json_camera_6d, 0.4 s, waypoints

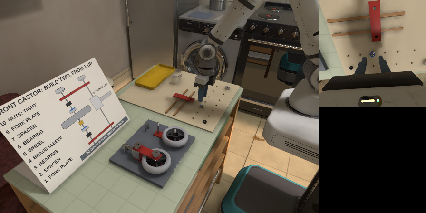R 193 -45 1054, 1 81 59, 51 -51 69, 36. Camera 1453, -1 -81 -59
{"arm": {"position": [0.193, -0.045, 1.054], "rotation": [-0.860, -0.296, 0.416, 0.510, -0.509, 0.693], "gripper": 0.036}}

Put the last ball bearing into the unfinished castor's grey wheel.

{"arm": {"position": [0.194, -0.012, 1.076], "rotation": [-0.859, -0.296, 0.416, 0.511, -0.511, 0.691], "gripper": 0.036}}
